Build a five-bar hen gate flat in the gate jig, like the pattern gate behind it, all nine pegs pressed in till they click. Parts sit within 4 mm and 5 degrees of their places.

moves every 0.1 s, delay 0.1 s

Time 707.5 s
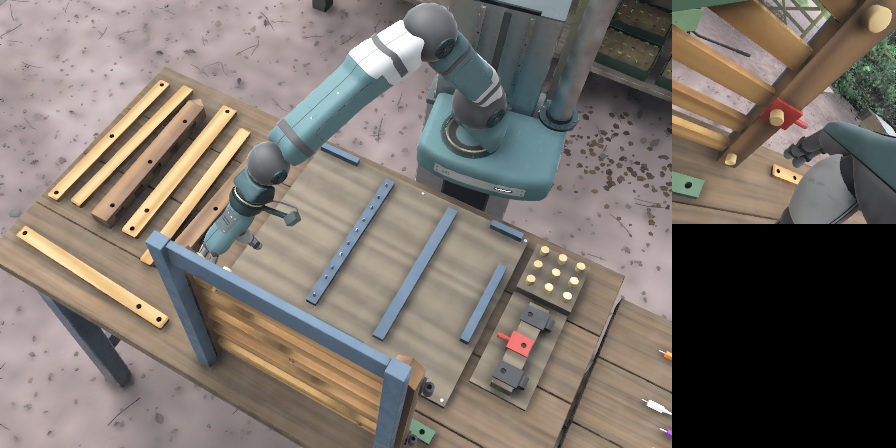C558 R448804418500600500417500444096t515488623i521606624m504606625e538722484

hold
B495500500
B484500500
B474500500
B474500500
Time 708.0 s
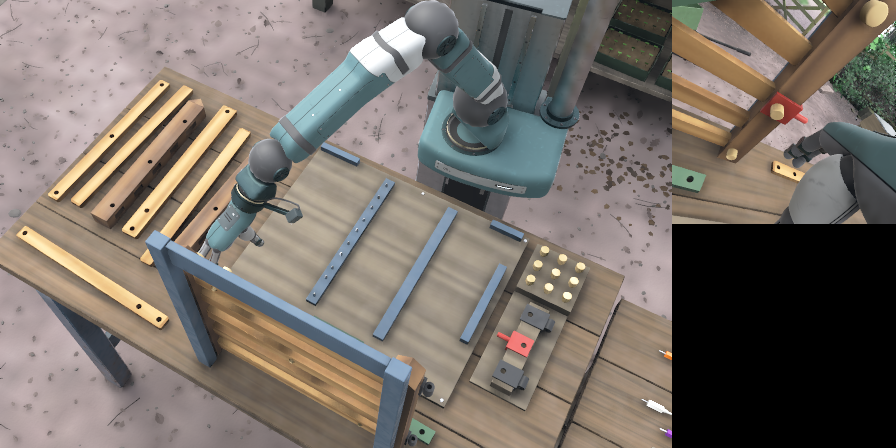C558 R449804422500600501417500444096t515488623i521606624m504606625e539722487

B486500500
hold
hold
hold
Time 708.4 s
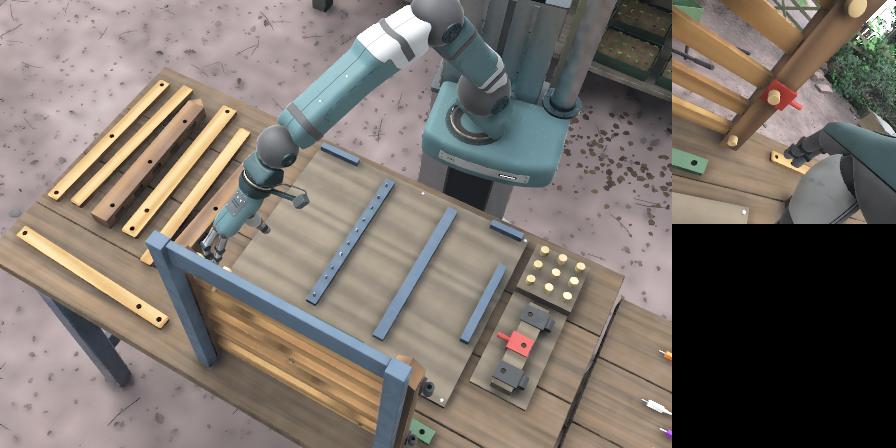C558 R451804427500600500417500444096t515488623i521606624m504606625e542722493

hold
hold
hold
hold
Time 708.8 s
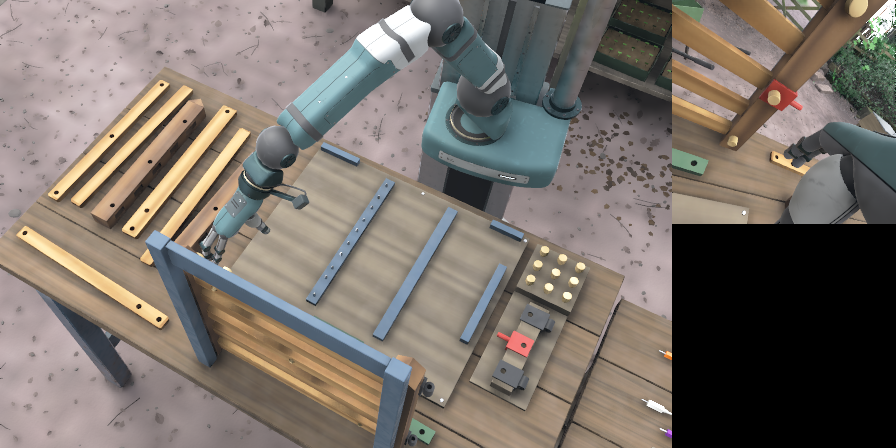C558 R451804427500600500417500444096t515488623i521606624m504606625e542722493

hold
R500498500
R500493500e500493500
R500487500e500487500
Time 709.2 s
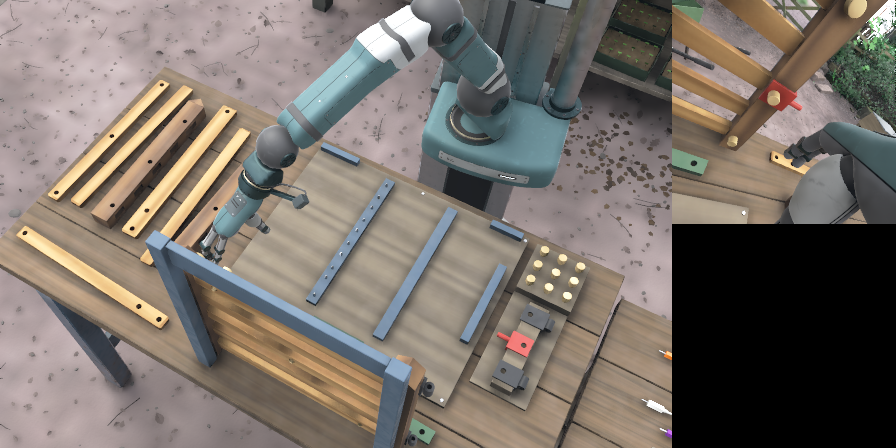C558 R451803427500600500417500444096t515488623i521606624m504606625e542721493

R500483500e500482500
R500480500e500480500
R500475500e501478501
R500475500e501478501
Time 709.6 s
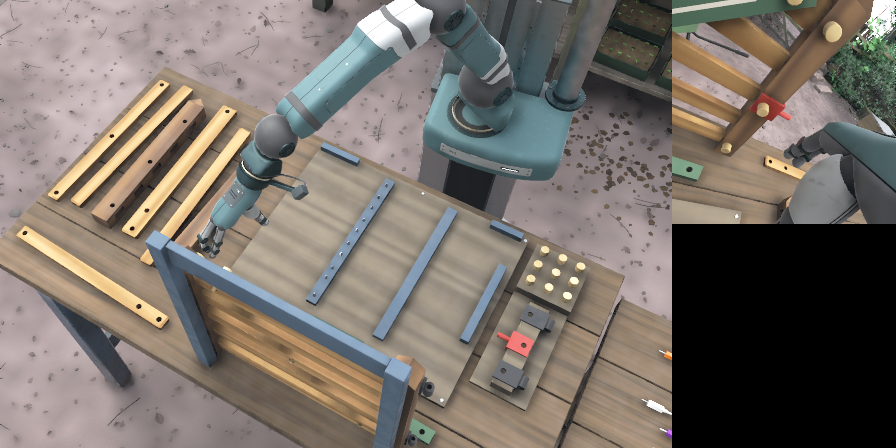C558 R451795427500600500417500444096t515488623i521606624m504606625e542714493

R500477500e500479500
R500479500e500479500
R500479500e500479500
R500479500e500479500
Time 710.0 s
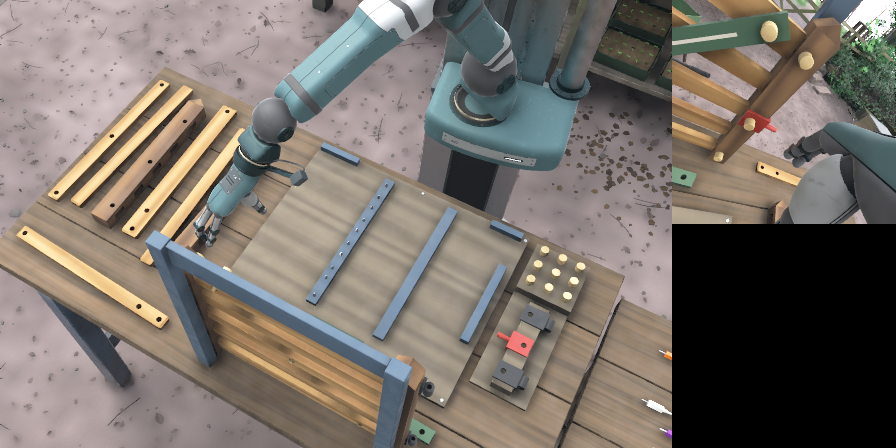C558 R451785427500600500417500444096t515488623i521606624m504606625e542705493

R500480500e500479500
R500480500e500479500
R500479500e500479500
R500479500e500479500
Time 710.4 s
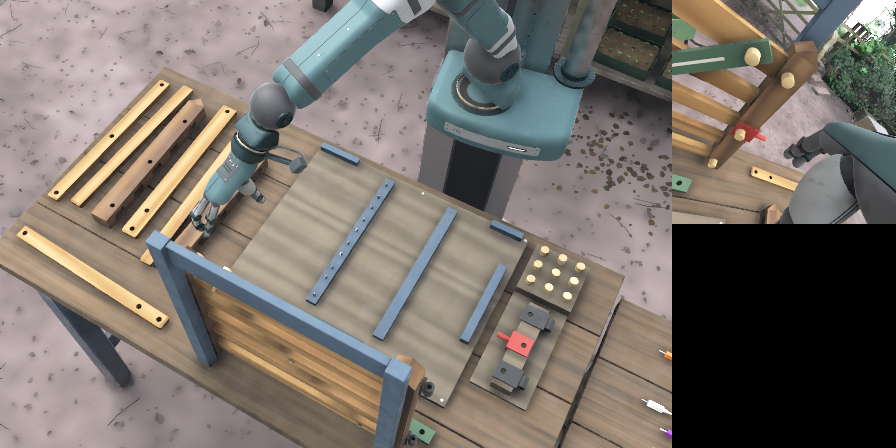C558 R451776427500600500417500444096t515488623i521606624m504606625e542696493

R500479500e500479500
R500480500e500479500
R500479500e500479500
R500479500e500480500
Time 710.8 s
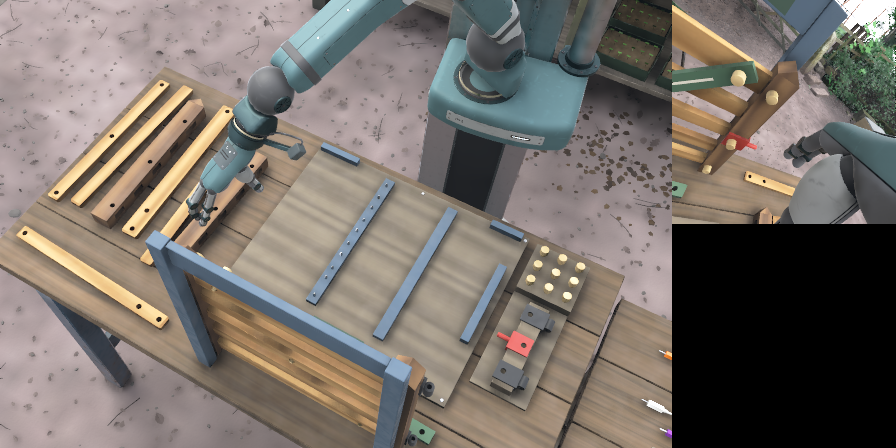C558 R451767427500600500417500444096t515488623i521606624m504606625e542687493

R500479500e500480500
R500480500e500480500
R500481500e500480500
R500481500e500480500
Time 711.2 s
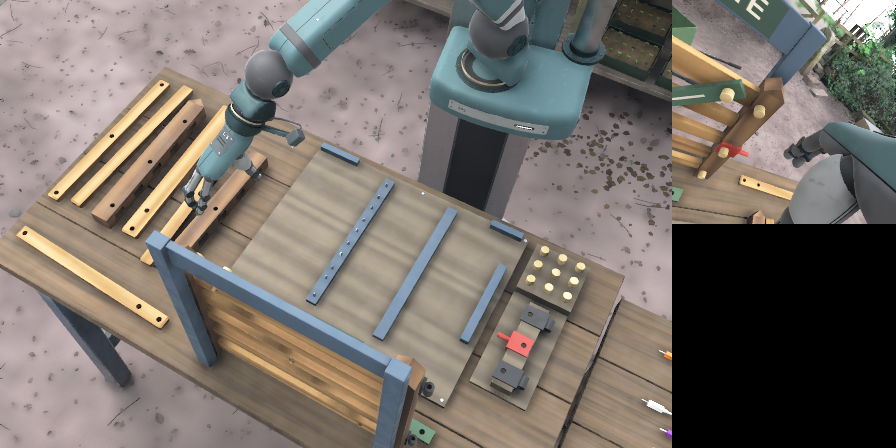C558 R451758427500600500417500444096t515488623i521606624m504606625e542678493

R500481500e499480500
R500484500e499480499
R500488500e498484499
R500494500e499491499
